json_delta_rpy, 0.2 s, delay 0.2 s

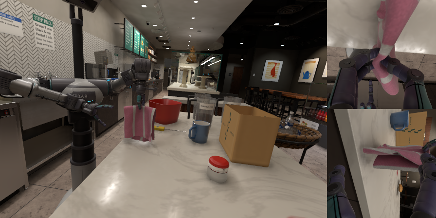R 322 55 967, 56 76 -34, 24 24 94, 83, tips 0 -50 96, 8 49 97, -8 49 97. L 452 153 1031, 0 0 -100, 71 -71 0, 0, tips 0 4 93, 8 -5 95, -8 -5 95. Camera 1007 -164 1176, -76 61 -22, 61 79 8

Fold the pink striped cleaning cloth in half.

{"left": {"position": {"x": -11.2, "y": 5.6, "z": -5.7}, "rotation": {"roll": -0.6, "pitch": -0.6, "yaw": 0.0}}}
